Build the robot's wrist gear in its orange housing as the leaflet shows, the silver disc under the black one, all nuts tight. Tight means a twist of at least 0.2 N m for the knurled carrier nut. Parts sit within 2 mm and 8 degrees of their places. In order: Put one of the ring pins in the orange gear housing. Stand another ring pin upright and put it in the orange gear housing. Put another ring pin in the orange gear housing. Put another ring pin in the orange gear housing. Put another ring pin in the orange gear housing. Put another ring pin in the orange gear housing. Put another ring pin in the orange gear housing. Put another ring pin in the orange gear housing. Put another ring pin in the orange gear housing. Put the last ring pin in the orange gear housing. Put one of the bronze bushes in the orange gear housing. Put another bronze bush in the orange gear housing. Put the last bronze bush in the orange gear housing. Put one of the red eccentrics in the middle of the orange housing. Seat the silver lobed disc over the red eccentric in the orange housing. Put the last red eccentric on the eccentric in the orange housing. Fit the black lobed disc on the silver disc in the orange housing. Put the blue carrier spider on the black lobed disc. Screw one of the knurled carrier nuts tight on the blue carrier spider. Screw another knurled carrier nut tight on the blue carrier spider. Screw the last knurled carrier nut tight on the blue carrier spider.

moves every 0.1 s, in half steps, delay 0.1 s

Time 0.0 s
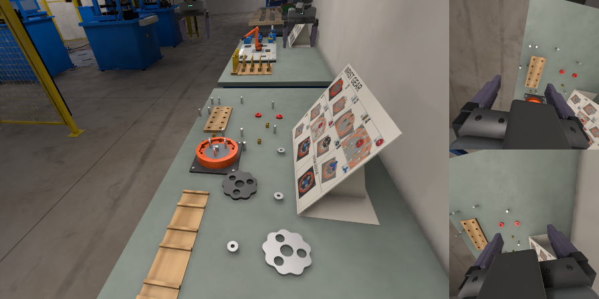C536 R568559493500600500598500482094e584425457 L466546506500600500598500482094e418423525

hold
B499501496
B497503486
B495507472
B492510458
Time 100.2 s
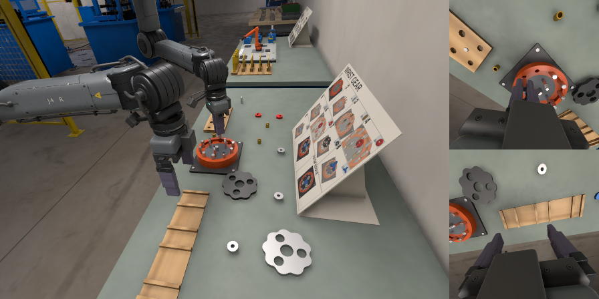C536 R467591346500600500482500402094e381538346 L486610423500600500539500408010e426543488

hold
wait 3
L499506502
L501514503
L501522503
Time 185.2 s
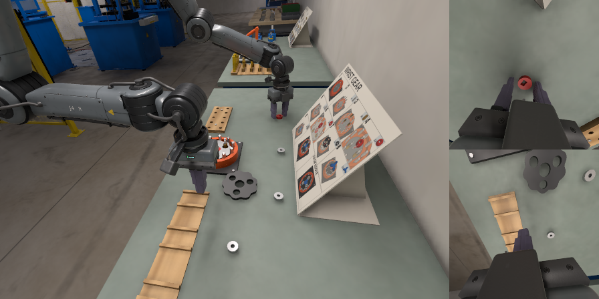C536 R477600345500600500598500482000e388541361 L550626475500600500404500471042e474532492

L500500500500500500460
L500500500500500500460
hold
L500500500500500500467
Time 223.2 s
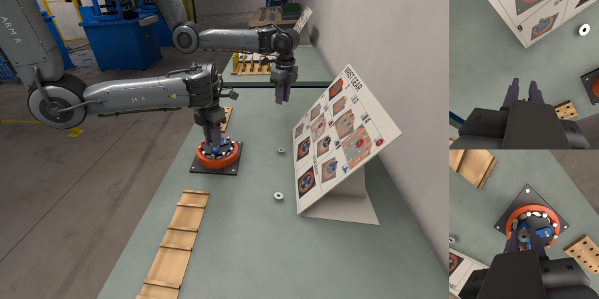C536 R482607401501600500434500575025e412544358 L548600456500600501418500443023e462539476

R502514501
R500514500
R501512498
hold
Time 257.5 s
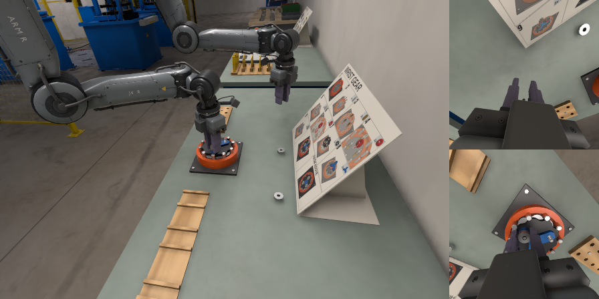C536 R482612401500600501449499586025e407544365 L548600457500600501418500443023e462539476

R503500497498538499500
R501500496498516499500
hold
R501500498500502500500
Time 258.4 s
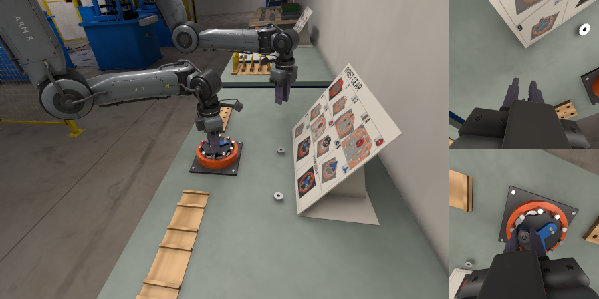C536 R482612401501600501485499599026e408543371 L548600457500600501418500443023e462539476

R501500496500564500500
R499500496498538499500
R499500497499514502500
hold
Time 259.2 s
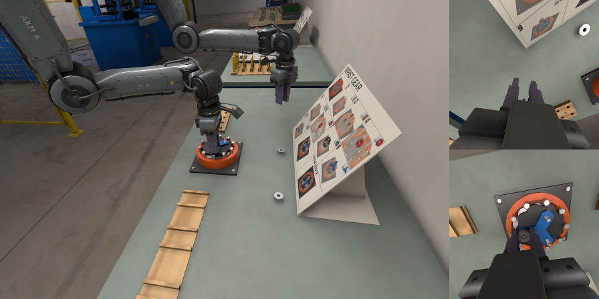C536 R482612401501600500515500599024e409543374 L548600457500600501418500443023e462539476

hold
hold
hold
hold
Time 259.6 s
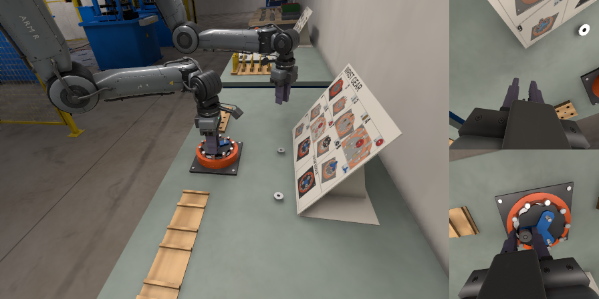C536 R482612400501600500516499599032e409543374 L548600456500600501418500443023e462539476

hold
hold
hold
R502500501
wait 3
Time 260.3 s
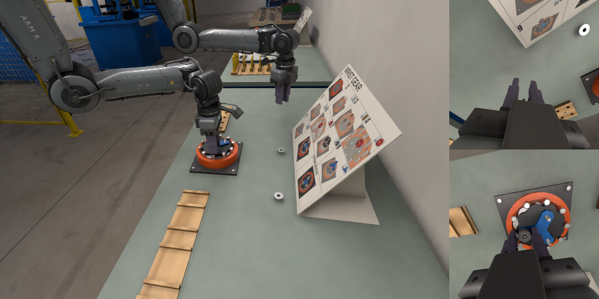C536 R482612400501600500516499599032e409543375 L548600456500600501418500443023e462539476

R499484502e513504468
R502470501500498500508e530508436
R504470493500492500500e532506431
R508476490500480500500e524504443
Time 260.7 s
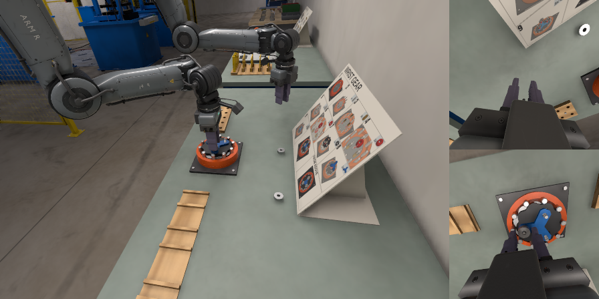C536 R483607400501600500514500599032e414544364 L548600456500600500418500443023e462539476

R520488479499452502500e508500465
R534496467499426502500e496500488
R544498458500410500500e492500499
R547500455501400498500e493502502
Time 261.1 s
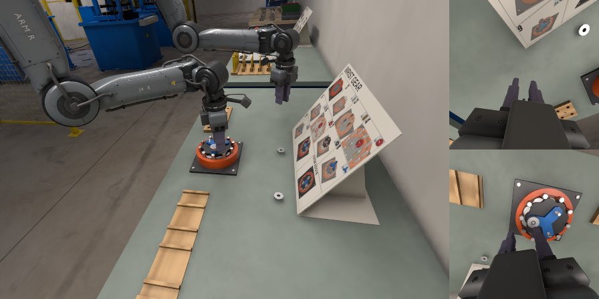C536 R490605393500600500463500593040e415544359 L548600456500600500418500443023e462539476

R548500453500398500500e497502503
R548500453500398500500e502500505
R548500453501396498500
R547500455501396498500
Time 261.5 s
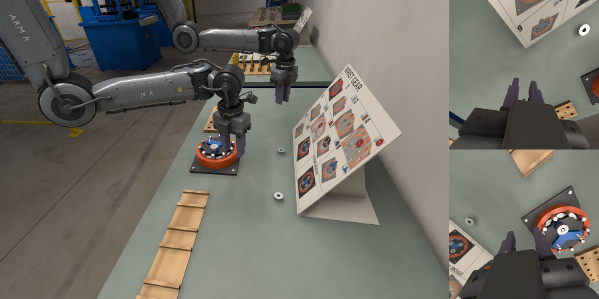C536 R501605383500600500408500538040e415544360 L548600456500600500418500443023e462539476

R548500453500396500500
R550498454500398500500
R550498454500398500500
R548500453500396500500
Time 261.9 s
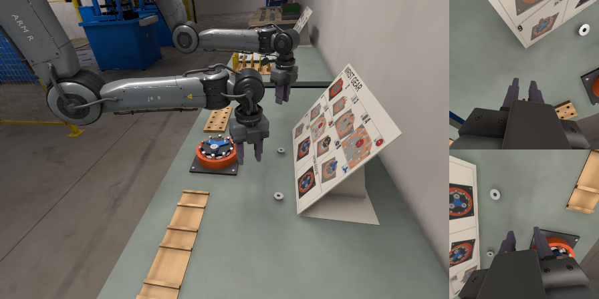C536 R511605373500600500408500461040e422543361 L548600456500600501418500443023e462539476

R548500453501396498500
R548500453501398498500
R547510455500402500500
R543522460500410500500
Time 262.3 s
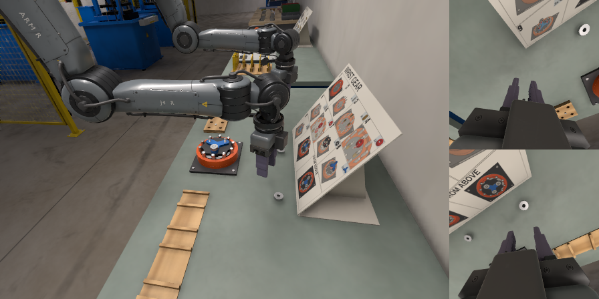C536 R522606362500600500463500407040e433541358 L548600456500600501418500443023e462539476

R531540470500432500500
R517554481500458500500
R507548492501482498500
R503532499
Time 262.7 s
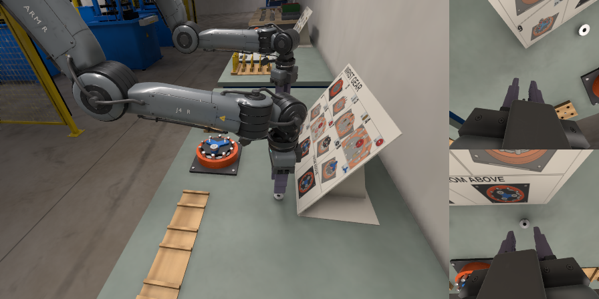C536 R527616358500600500499500400040e440538353 L548600456500600501418500443023e462539476

R500516500498500499500
hold
R500500500
hold
hold
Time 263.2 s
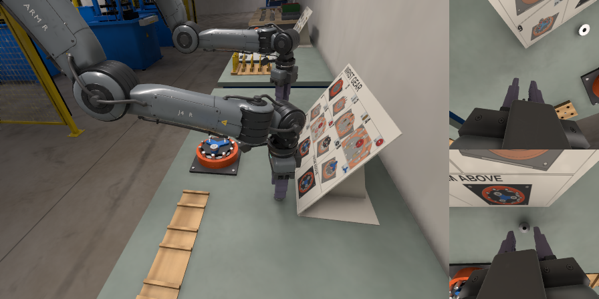C536 R527618358500600500499500400040e441538353 L548600456500600501418500443023e462539476

hold
R503516499502500501500
R505534498
R505534498
R503528499
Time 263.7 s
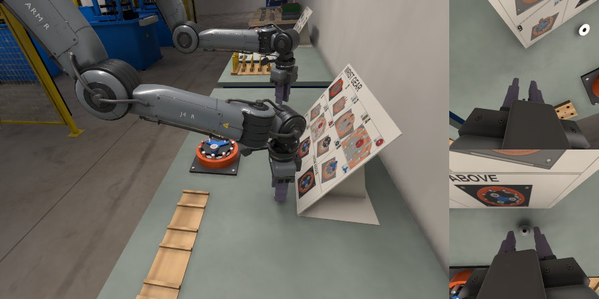C536 R527623357500600500499500400040e444537352 L548600456500600501418500443023e462539476

R500516500
hold
R500500500
R500500500500500500460
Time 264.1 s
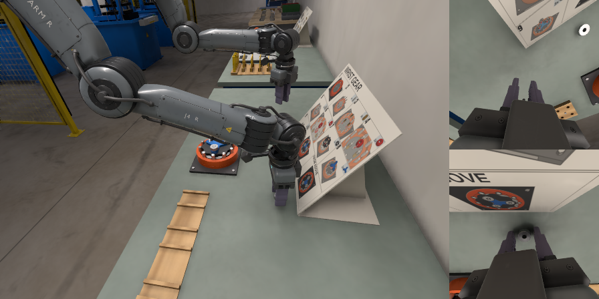C536 R528626357500600500499500400040e445537352 L548600456500600501418500443023e462539476

hold
hold
hold
hold
hold
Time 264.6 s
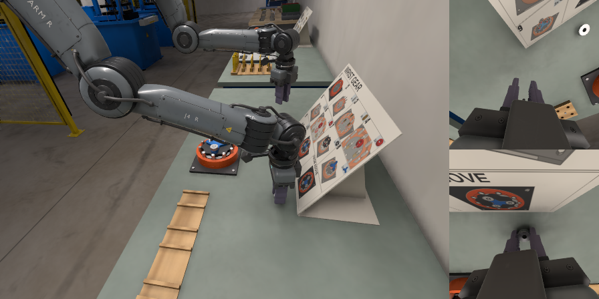C536 R528626357500600500499500400024e445537352 L548600456500600501418500443023e462539476

hold
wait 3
R494486506500484500500
R486466516500466500500
R473442529500442500500
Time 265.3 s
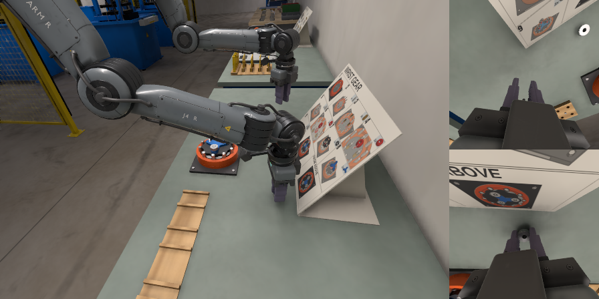C536 R526622359500600500511500401024e442538352 L548600456500600500418500443023e462539476

R466420539500420500500
R459420545500406500500
R459436547500400500500
R456462548499396502500
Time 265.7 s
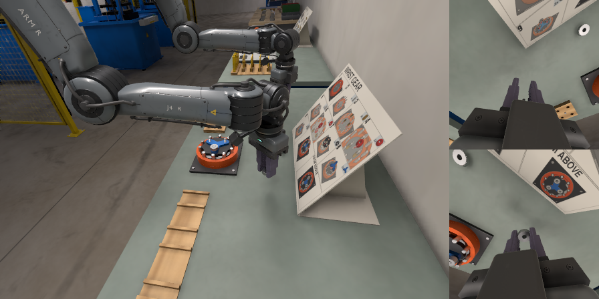C536 R518606369501600500572499430024e433541356 L548600456500600500418500443023e462539476

R456484548499396502500
R458498549499398502500
R458500549499398502500
R458500549500398500500e475506519
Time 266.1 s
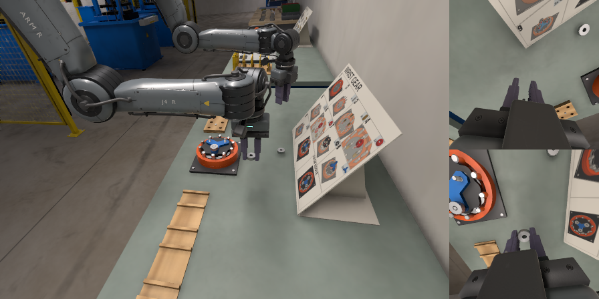C536 R508604379501600500600499503024e430542360 L548600456500600500418500443023e462539476

R455502550500398500500e464508519
R454502550499398502500e465506516
R458500549500396500500e468502512
R458500549500398500500e470504509
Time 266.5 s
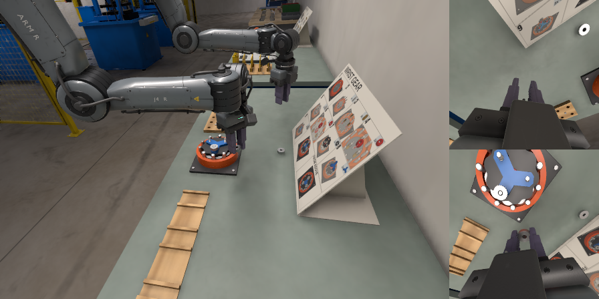C536 R498604390501600500568500573024e423543363 L548600456500600500418500443023e462539476

R457502547500398500500e470504507
R458500549500398500500e475502504
R458500549500398500500e480500504
R458500549500398500500e482500502
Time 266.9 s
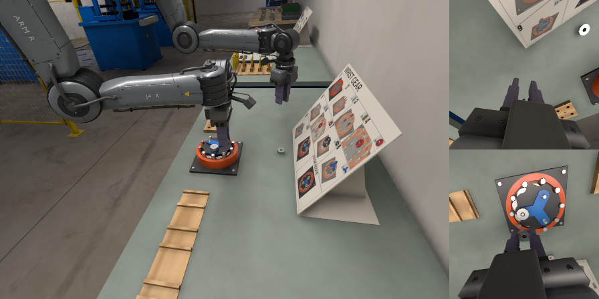C536 R489604401501600500496500600024e417544364 L548600456500600500418500443023e462539476

R459500547500398500500e480502502
R459500545500402500500e487500502
R462500542500412500500e493500502
R474500531500436500500e497500503
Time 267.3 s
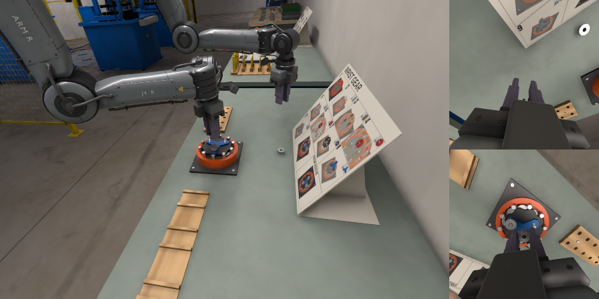C536 R479604411501600500429501571024e414544364 L548600456500600501418500443023e462539476

R483502518499462502500e497502503
R493508508499482502500e503500492
R497512503500494500500e508500482
R501510498e508502484
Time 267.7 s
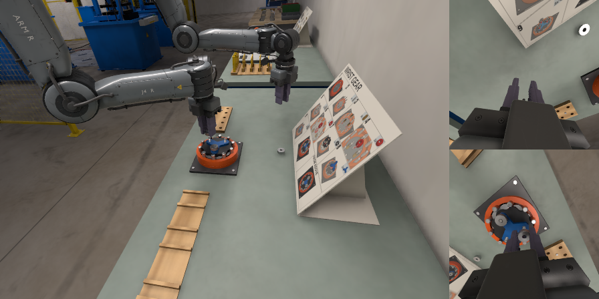C536 R477605414501600500417501556024e415544362 L548600456500600501418500443023e462539476

hold
hold
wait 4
R500504500
R500510500
